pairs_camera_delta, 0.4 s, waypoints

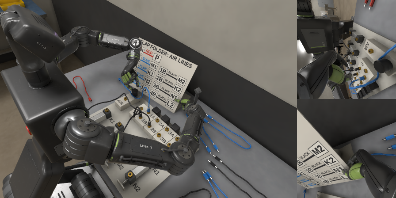R 166 6 1078, -68 -22 70, 72 -2 70, 0, tips 15 40 124, 17 52 125, 6 44 66, -10 40 59, -21 40 53. L -76 -67 1000, 42 90 8, 79 -41 45, 13, tips 15 -27 124, 15 -67 125, 6 -44 74, -10 -40 66, -21 -39 59. Base. Camera 826, 6 -70 -71

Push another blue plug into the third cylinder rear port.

R: position x=-20 y=-15 z=+13 rotation rx=+0.1 ry=+2.5 rz=+2.2 thumb thumb_x=+3 thumb_y=+20 thumb_z=-8 index index_x=+4 index_y=-19 index_z=-8 middle middle_x=+0 middle_y=+1 middle_z=-4 ring ring_x=+0 ring_y=+1 ring_z=-2 little little_x=+0 little_y=+1 little_z=-2 | L: position x=+0 y=+0 z=+0 rotation rx=-0.2 ry=+0.0 rz=+0.0 grip=-1 thumb thumb_x=+0 thumb_y=+0 thumb_z=+0 index index_x=+0 index_y=+0 index_z=+0 middle middle_x=+0 middle_y=+0 middle_z=+0 ring ring_x=+0 ring_y=+0 ring_z=+0 little little_x=+0 little_y=+0 little_z=-1 | base forward=+0 left=+0 turn_left=+0.0
